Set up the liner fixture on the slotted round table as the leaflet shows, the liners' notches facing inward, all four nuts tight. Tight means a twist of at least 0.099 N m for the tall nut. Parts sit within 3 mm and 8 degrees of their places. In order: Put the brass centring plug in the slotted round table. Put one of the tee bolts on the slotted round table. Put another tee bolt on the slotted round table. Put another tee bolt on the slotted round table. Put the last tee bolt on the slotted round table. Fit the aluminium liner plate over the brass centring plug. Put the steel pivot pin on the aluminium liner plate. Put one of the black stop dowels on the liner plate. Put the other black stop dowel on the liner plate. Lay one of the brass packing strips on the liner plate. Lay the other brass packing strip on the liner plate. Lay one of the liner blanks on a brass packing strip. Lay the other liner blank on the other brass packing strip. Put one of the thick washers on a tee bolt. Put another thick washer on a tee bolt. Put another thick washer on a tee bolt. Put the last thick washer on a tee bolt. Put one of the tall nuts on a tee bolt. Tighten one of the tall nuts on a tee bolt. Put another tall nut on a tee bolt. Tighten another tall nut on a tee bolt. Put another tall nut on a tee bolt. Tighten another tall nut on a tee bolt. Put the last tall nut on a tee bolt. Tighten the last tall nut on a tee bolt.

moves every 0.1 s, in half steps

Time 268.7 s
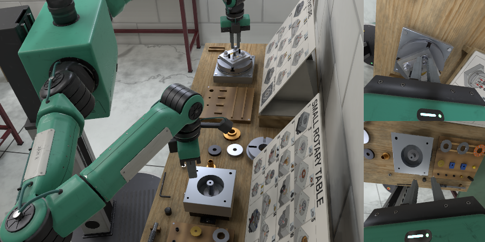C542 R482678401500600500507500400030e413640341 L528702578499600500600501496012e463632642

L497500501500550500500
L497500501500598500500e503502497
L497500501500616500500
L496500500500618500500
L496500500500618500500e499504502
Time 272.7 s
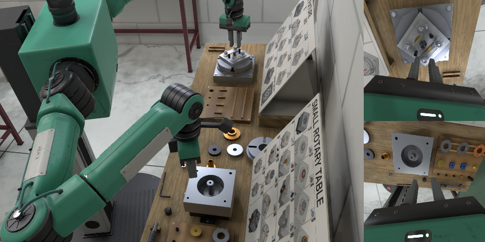C542 R482678401500600500507500400030e413640341 L528700577501600500407500538020e462634643

L497500501500382500500e503498497
L499500502500384500500
L499498502500382500500
L497498501500382500500e504494495
L497498501501384498500
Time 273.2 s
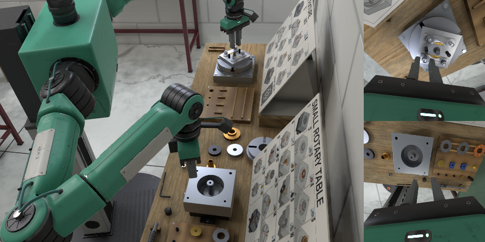C542 R482678401500600500507500400030e413640341 L528701578500600501424500435020e463633642

L497498501501382498500
L497498501498382499500e504494495
L497498501500382500500
L497498501500382500500
L497500501500384500500
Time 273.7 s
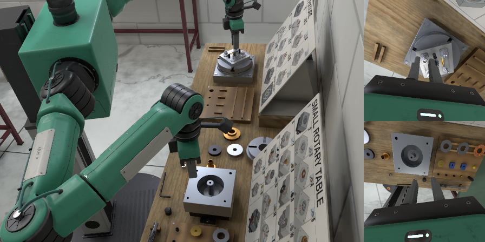C542 R482678401500600500507500400030e413640341 L528700578499600500522500402020e463632642

L497498501500384500500
L499498502500382500500e504492495
L499498502500382500500
L498498499500382500500
L497498501500390500500
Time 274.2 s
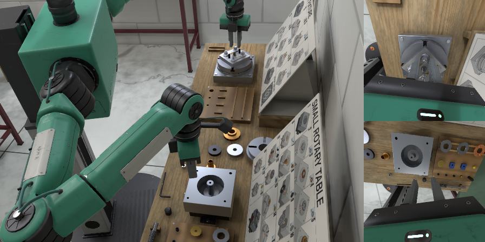C542 R482678401500600500507500400030e413640341 L528700578499600500593501464020e463631642

L497504501500432500500
L497508501500476500480
L498506499
L498502499
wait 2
L497500501500500500500
hold
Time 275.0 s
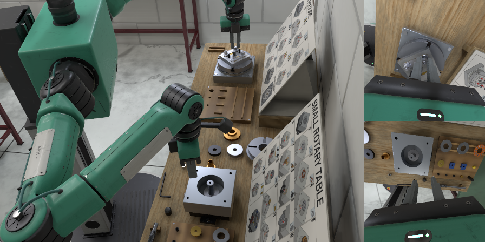C542 R482678401500600500507500400030e413640341 L528701578499600500600501494012e463632642

hold
L497500501500548500500e503500497
L497500501500596500500
L497502501500616500500
L497502501500618500500e503504497
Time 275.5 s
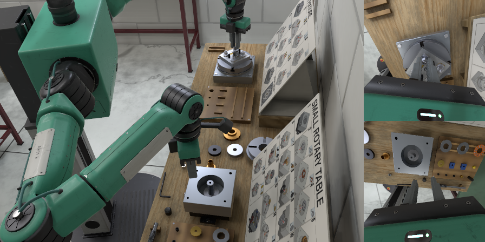C542 R482678401500600500507500400030e413640341 L528701578499600500575501433012e463632642

L497502501500618500500
L497502501500616500500
L497502501500616500500e503502497
L497502501500618500500
L497502501499618502500
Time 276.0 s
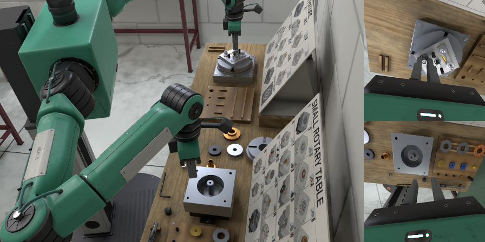C542 R482678401500600500507500400030e413640341 L528702577500600501476501403012e463633642

L497502503499618502500e500500500
L497502503500618500500
L497502503500618500500
L497502503499618502500
L496502505499616502500
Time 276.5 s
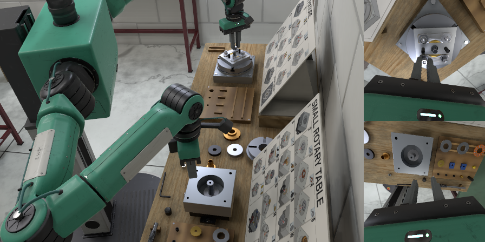C542 R482678401500600500507500400030e413640341 L528702577501600500403501477012e463634643

L497502503500616500500e500498500
L497502503500616500500
L498502504502616501500
L498502504502618501500
L498504504500618500500e503504497
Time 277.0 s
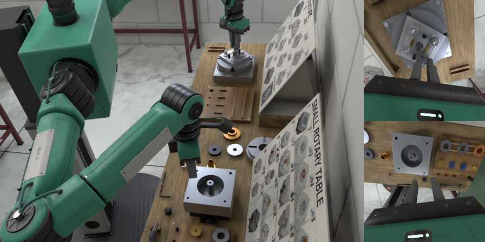C542 R482678401500600500507500400030e413640341 L528702577501600500434501575012e462634643

L498502504500618500500
L499502502500618500500
L499502502500618500500
L499502502500618500500e503500497
L499502502500608500500
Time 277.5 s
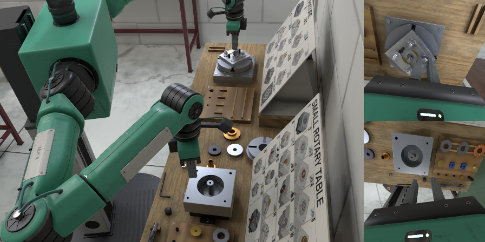C542 R482678401500600500507500400030e413640341 L528702577500600499536501593012e462635643

L499502502501568498500
L499502502501526498500
hold
hold
L499496502500498500514
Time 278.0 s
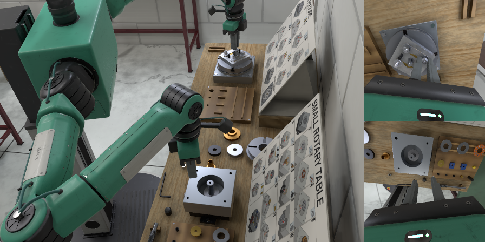C542 R482678401500600500507500400030e413640341 L528702577500600500554500584012e462635643

L499490502500490500508
L499490502500450500500
L499494502500408500500e500494500
L499498502501388498500
L499498502501382498500
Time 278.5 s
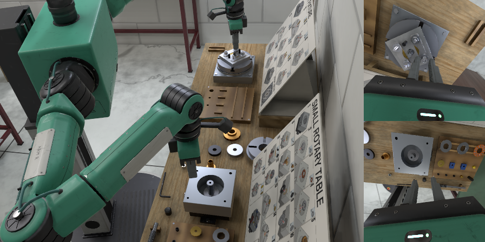C542 R482678401500600500507500400030e413640341 L528701578500600500490500599020e462634643

L497498501500382500500e500496500
L497498501498382499500
L498498499500382500500
L496500500500384500500e504494495
L498498499500382500500
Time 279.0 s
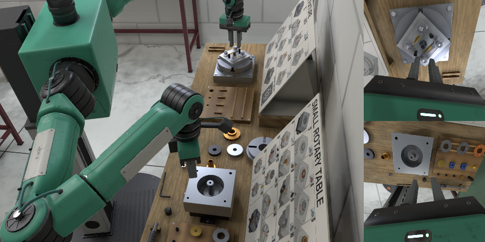C542 R482678401500600500507500400030e413640341 L528701578500600500412500547020e462633643

L497498501500382500500
L497498501500382500500
L497498501501382498500e503498497
L499498502501382498500
L499500502500384500500e504494495
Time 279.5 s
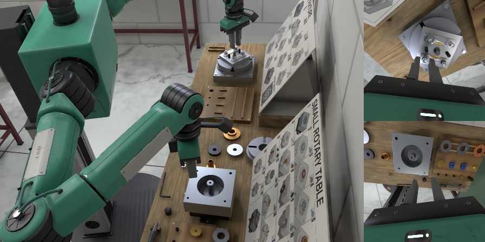C542 R482678401500600500507500400030e413640341 L528701578500600501424501434020e463633642

L497500501500382500500
L497496501501382498500
L496498500501384498500
L497500501500382500500e503496497
L497500501498382499500
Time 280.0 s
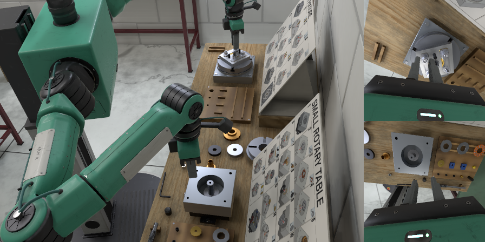C542 R482678401500600500507500400030e413640341 L528700578499600501523501403020e463632642

L498498499500382500500
L496498500500382500500e504496495
L498498499500382500500
L498496499500382500500
L499498502500392500500e504494495
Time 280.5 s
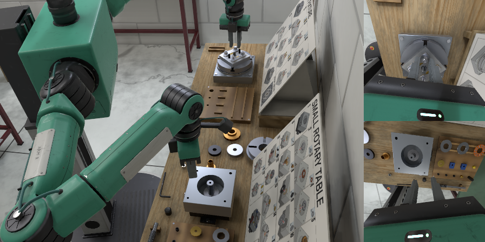C542 R482678401500600500507500400030e413640341 L528700577499600500594501465020e463631642

L498504504500432500500
L497510503500474500480
L496508500
L498504499
hold
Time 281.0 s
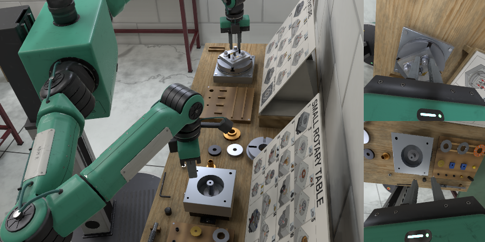C542 R482678401500600500507500400030e413640341 L528702577499600500600501496015e463631642

hold
hold
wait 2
L497498501500548500500
L497498501500598500500
L497498501500618500500e503502497
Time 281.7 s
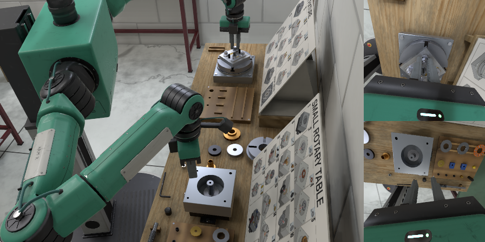C542 R482678401500600500507500400030e413640341 L528702577499600500596501472012e463632642

L499498502498618499500
L499498502498616499500
L500496500500618500500e503500497
L500496500501618498500
L498498499500618500500
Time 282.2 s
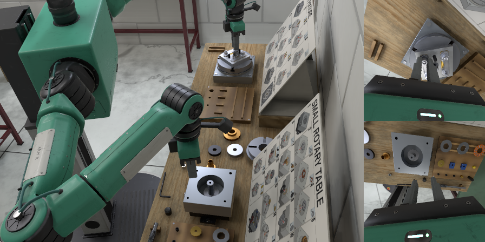C542 R482678401500600500507500400030e413640341 L528702577499600501519501402012e463632642

L497498501498618499500
L497498501498618499500e500500500
L497498501498618499500
L497498501500618500500
L499498502500618500500
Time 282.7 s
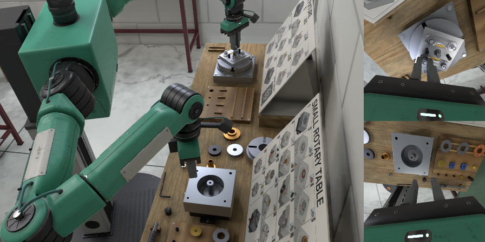C542 R482678401500600500507500400030e413640341 L528702577501600500415501447012e463633642

L499498502500618500500e503502497
L497498503500618500500
L497498503500616500500
L499498502500618500500e503502497
L499498502500618500500
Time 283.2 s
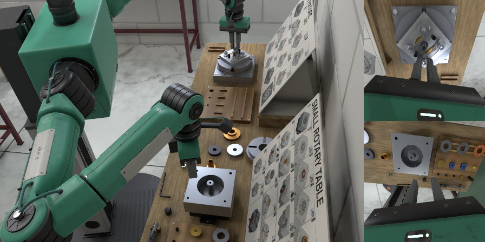C542 R482678401500600500507500400030e413640341 L528702577500600499414501551012e462634643

L497498501501618498500
L497498501501618498500e503502497
L499498502500618500500
L499500502502618501500
L497500501501618498500e503502497
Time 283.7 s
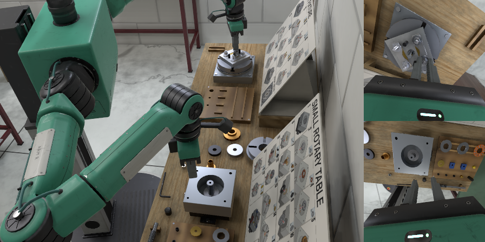C542 R482678401500600500507500400030e413640341 L528702577500600499505501600012e462635643

L497500501501610498500
L497498501500570500500
hold
L497498501500504500500
hold
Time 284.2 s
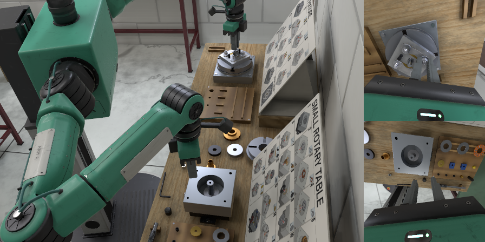C542 R482678401500600500507500400030e413640341 L528703577500600499555501583012e462635643

hold
L497490501500500500514
L497484501500492500508
L497486501500452500500
L497494501500408500500e501490498
L499498502500386500500
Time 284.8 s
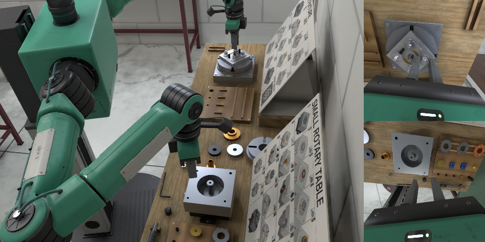C542 R482678401500600500507500400030e413640341 L528700577500600499523501597020e462634643

L499498502500382500500
L497498501500382500500
L497498501500382500500e503498497
L500498500500382500500
L500500500500382500500
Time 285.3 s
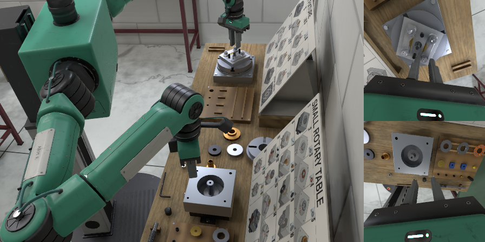C542 R482678401500600500507500400030e413640341 L528700577500600500424500565020e462633643

L499500502500384500500e504492495
L498498504500384500500
L497496501501382498500
L496498500501382498500
L496498500500382500500e504494495
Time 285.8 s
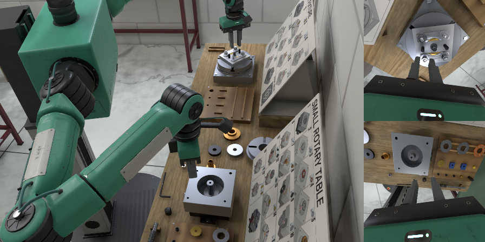C542 R482678401500600500507500400030e413640341 L528700578500600501407501464020e463632642

L497498501498382499500
L497498501500384500500
L497498501500382500500
L497498501500382500500e504494495
L497500501500384500500
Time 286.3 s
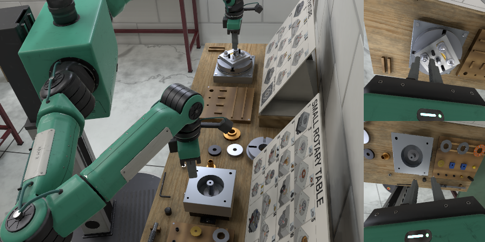C542 R482678401500600500507500400030e413640341 L528700578499600500490500401020e463631642

L498498499501382498500
L498498499500382500500
L499498502500382500500e504494495
L499500502500382500500
L498498499500384500500
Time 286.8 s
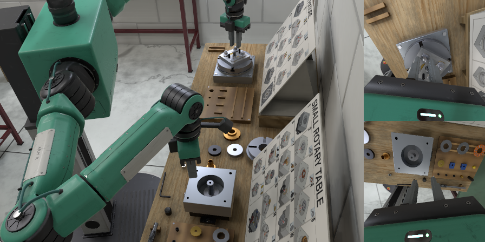C542 R482678401500600500507500400030e413640341 L528700578500600500577500436020e463630642

L498500499500390500500e504494495
L497506501500430500500
L497510501500474500480
hold
L499502502
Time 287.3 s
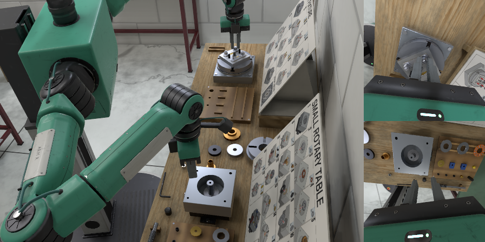C542 R482678401500600500507500400030e413640341 L528702577500600500600500494012e463630642

hold
hold
hold
L497502501500548500500
L497502501500598500500
L497504501500618500500
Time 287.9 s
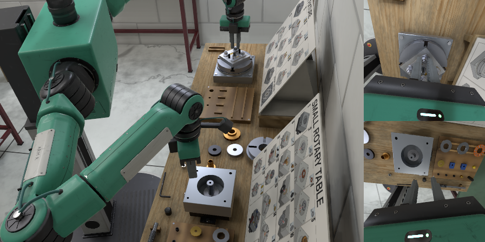C542 R482678401500600500507500400030e413640341 L528702577499600500596501472012e463631642

L497504501500620500500e503502497
L499504502500618500500
L498502504500620500500
L498504504500620500500
L499504502498620499500e499506502
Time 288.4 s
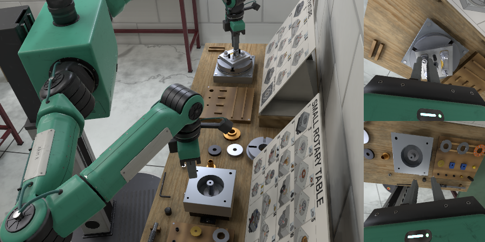C542 R482678401500600500507500400030e413640341 L528702577499600501508501400012e463632642

L499504502500620500500
L499504502500618500500
L499504502500618500500e500500500
L497504501498620499500
L497504501498620499500
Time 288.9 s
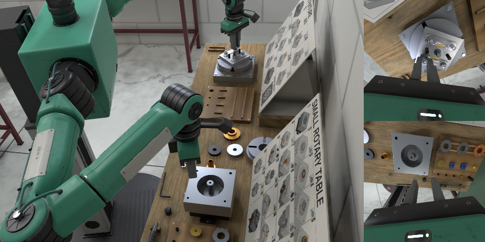C542 R482678401500600500507500400030e413640341 L528702577500600501415500447012e463632642

L497504501500618500500
L498504499500620500500e503506499
L498504499500620500500
L499504502498620499500e500502500
L499504502498620499500
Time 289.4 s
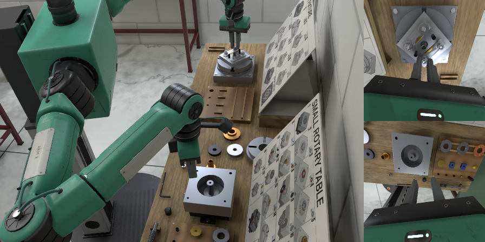C542 R482678401500600500507500400030e413640341 L528702577501600500413500550012e463633642

L500502500500620500500
L500502500500618500500
L500504500500620500500e503500497
L499504502498620499500
L499504502500620500500
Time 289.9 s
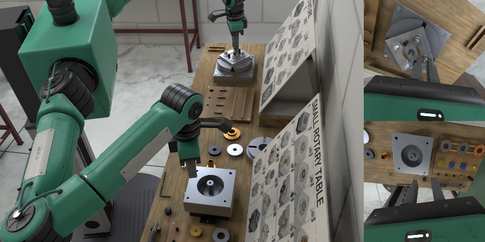C542 R482678401500600500507500400030e413640341 L528702577500600499505501600012e463634642

L499504502500610500500
L497504501500570500500
L497504501499528497500
hold
L499504502500502500500
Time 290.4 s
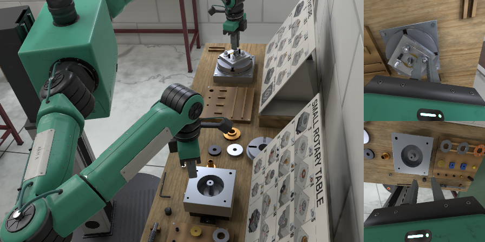C542 R482678401500600500507500400030e413640341 L528702577500600499554500584012e462635643

hold
hold
L499496502500502500515
L499488502500494500508
L499486502501452498500e501488498
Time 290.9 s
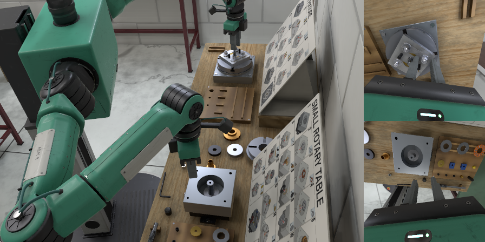C542 R482678401500600500507500400030e413640341 L529701577499600500553501585027e463635642

L496492500501408498500e501488498
L496496500500386500500e500496500
L497500501498384499500
L499500502498384499500e500498500
L497500503500382500500
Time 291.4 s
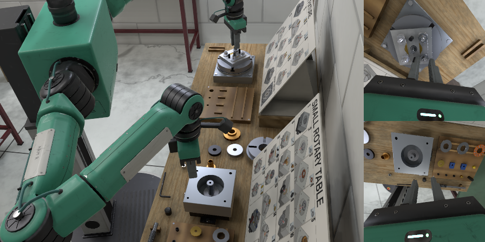C542 R482678401500600500507500400030e413640341 L528700577500600499460501592020e462633643

L497498501500382500500
L498498499500382500500e504494495
L497498501500382500500
L499496502500382500500
L497498501500382500500
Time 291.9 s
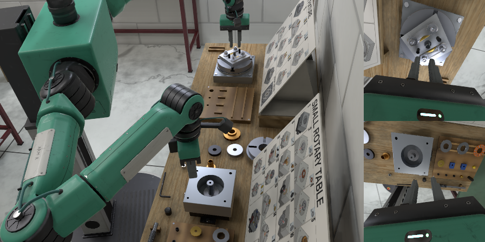C542 R482678401500600500507500400030e413640341 L528700578500600500400500506020e462632642

L497498501500382500500e504494495
L497498501501382498500
L497498501501384498500
L497500501500384500500e503498497
L497500501500382500500
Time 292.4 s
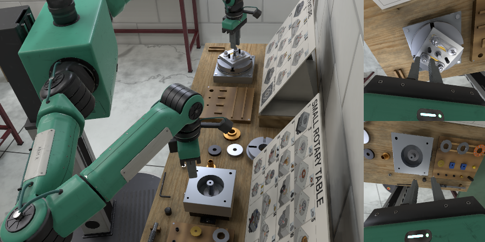C542 R482678401500600500507500400030e413640341 L528700578500600501448500414020e463631642

L497498501500382500500
L497498501500382500500e504496495
L499500502500382500500
L498500499501382498500e504492495
L497500501500382500500
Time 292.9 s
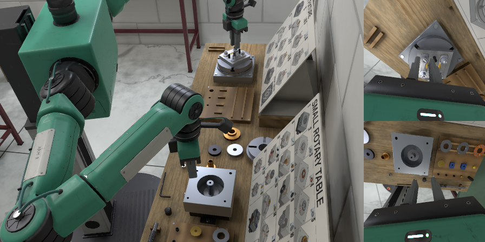C542 R482678401500600500507500400030e413640341 L528701578500600500553501415020e463630642

L497496501500384500500
L497498501500382500500e501494498
L497500501500392500500
L498508499500432500500
L498514499500474500480
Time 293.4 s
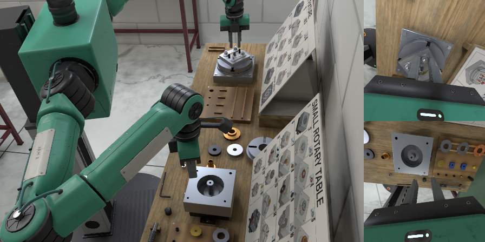C542 R482678401500600500507500400030e413640341 L528701578499600500599500490020e463629642

hold
L497504501
hold
hold
hold
L497502501500548500500
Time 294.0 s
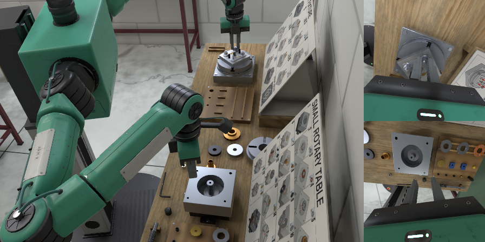C542 R482678401500600500507500400030e413640341 L528702577500600500600500494012e463630642

L499502502500598500500
L498502504500618500500e503502497
L498502504500620500500
L498502504500620500500
L498500504500620500500
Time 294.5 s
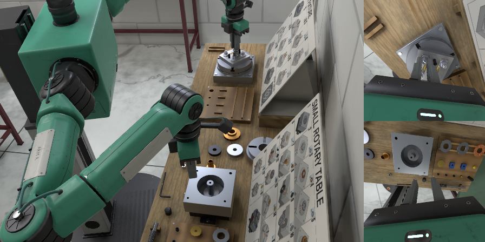C542 R482678401500600500507500400030e413640341 L528702577499600501549501413012e463631642

L499500502498620499500e500500500
L499500502498620499500
L499500502501620498500
L497502501501620498500
L499502502500618500500e499504502
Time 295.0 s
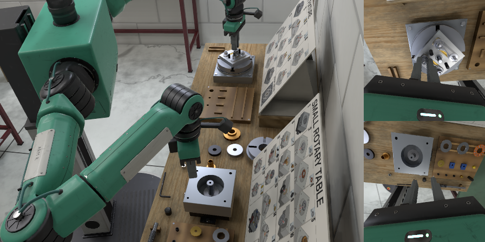C542 R482678401500600500507500400030e413640341 L528702577500600501444501417012e463632642

L498502504500618500500
L498502504500618500500
L498500504500618500500e500502500
L498500504500618500500
L498500504500618500500
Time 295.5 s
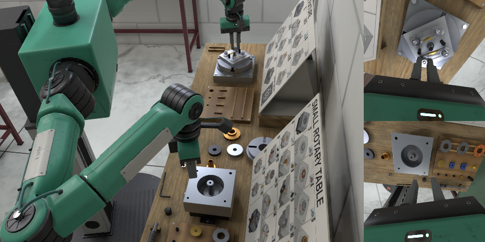C542 R482678401500600500507500400030e413640341 L528702578501600500401501513012e462633643

L499500502500618500500e503500497
L499500502502620501500
L499500502502620501500
L499500502500620500500
L499500502500618500500e503502497
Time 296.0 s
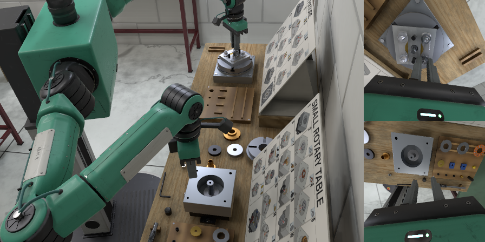C542 R482678401500600500507500400030e413640341 L528702578500600499466501594012e462634643

L499500502500618500500
L499500502500620500500
L497500501500612500500
L497500501501570498500e500498500
L499500502500526500500
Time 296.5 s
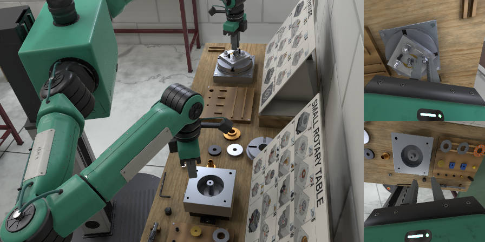C542 R482678401500600500507500400030e413640341 L528702577500600500557500582012e463634643

hold
hold
L498490504501500498514
L498482504501492498508
L497482503500452500500
